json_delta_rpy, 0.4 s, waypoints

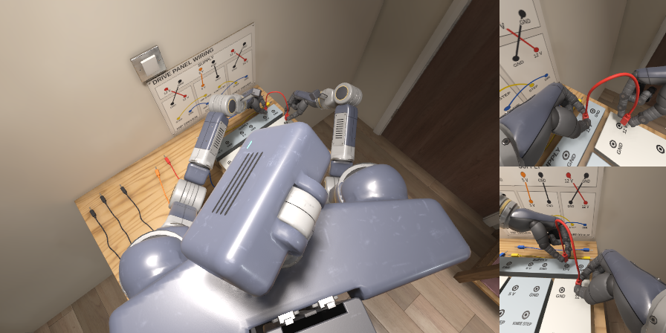R 539 -256 92, -5 57 -82, 100 9 1, 1, tips 16 35 124, 16 58 126, 6 45 64, -10 42 57, -22 42 52. L 593 -183 92, -20 -54 -82, -94 34 0, 1, tips 15 -35 124, 16 -57 125, 7 -46 63, -10 -43 56, -22 -41 51. Base. Camera -44 61 957, 44 -12 -89, -32 -95 -3

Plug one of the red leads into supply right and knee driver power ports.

{"right": {"position": {"x": 0.0, "y": -0.1, "z": -0.6}, "rotation": {"roll": -0.1, "pitch": 0.0, "yaw": 0.0}, "grip": 0.00, "thumb": {"thumb_x": 0.3, "thumb_y": 7.7, "thumb_z": -2.4}, "index": {"index_x": 1.7, "index_y": -8.3, "index_z": -3.3}, "ring": {"ring_x": -0.2, "ring_y": 0.2, "ring_z": -0.3}, "little": {"little_x": 0.7, "little_y": -0.8, "little_z": -0.2}}, "left": {"position": {"x": 0.1, "y": 0.7, "z": -1.2}, "rotation": {"roll": 0.1, "pitch": -0.1, "yaw": 0.1}, "thumb": {"thumb_x": 1.0, "thumb_y": -7.0, "thumb_z": -2.0}, "index": {"index_x": 1.0, "index_y": 7.0, "index_z": -2.0}, "middle": {"middle_x": 0.0, "middle_y": 0.0, "middle_z": -0.1}, "ring": {"ring_x": 0.0, "ring_y": -0.1, "ring_z": 0.8}, "little": {"little_x": -0.3, "little_y": 0.2, "little_z": 0.3}}, "base": {"forward": 0.3, "left": 0.5, "turn_left": 0.0}}
